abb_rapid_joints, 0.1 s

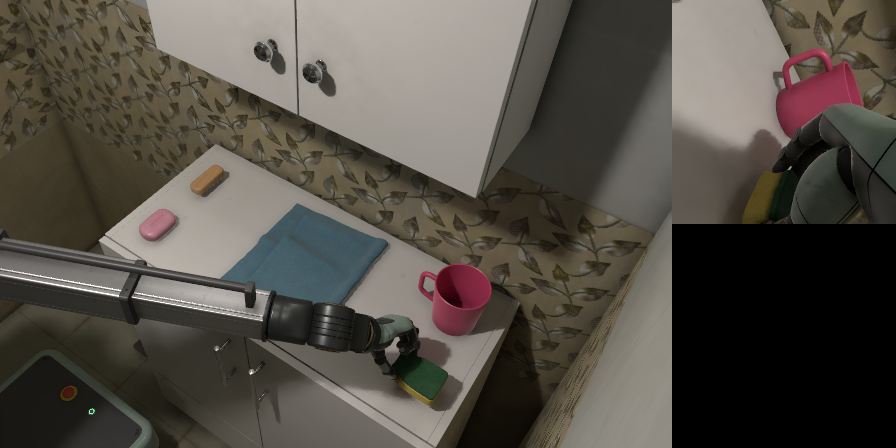R joints 65 88 224 195 29 -50 -87, 500 -834 60, 0 -50 -87, 100 0 0, 42, tips 15 16 125, 24 72 126, 7 73 126, -10 41 61. Torso joints 649. Camera -49 -1029 1098, 55 35 -76, 56 -83 2
MoveAbsJ [65.4,88.2,224.2,194.6,29.4,-50.5,-86.6], vmax, fine, tool0;
g_MoveTo 41.6;
Set_thumb [15.3,15.8,124.9];
Set_index [23.5,72.2,125.6];
Set_middle [6.6,72.7,125.8];
Set_ring [-10.1,41.2,61.4];
Set_torso [649.3];

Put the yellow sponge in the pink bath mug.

MoveAbsJ [65.4,88.5,225.2,195.6,30.2,-50.6,-84.7], vmax, fine, tool0;
g_MoveTo 27.3;
Set_thumb [15.5,21.6,124.5];
Set_index [23.1,69.0,124.9];
Set_middle [6.6,70.2,124.8];
Set_ring [-10.1,40.2,63.5];
